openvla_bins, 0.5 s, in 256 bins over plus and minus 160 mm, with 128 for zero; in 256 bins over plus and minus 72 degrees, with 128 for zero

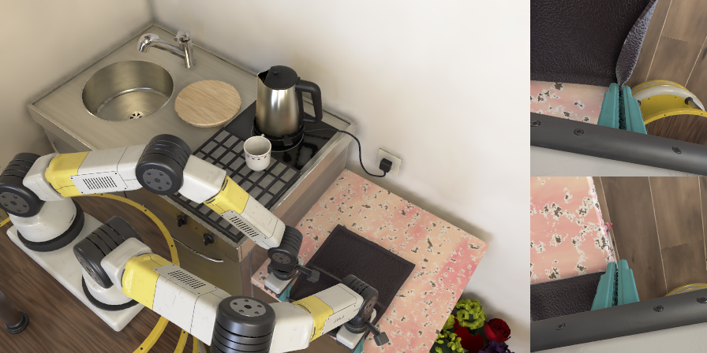R 238 449 1363, 13 69 71, -61 62 -49, 3. L 51 332 1462, 1 63 77, -62 61 -49, 4. Camera 2089, -1 -64 -77

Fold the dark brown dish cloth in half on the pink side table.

128 128 128 128 128 128 1 128 129 129 128 128 128 0
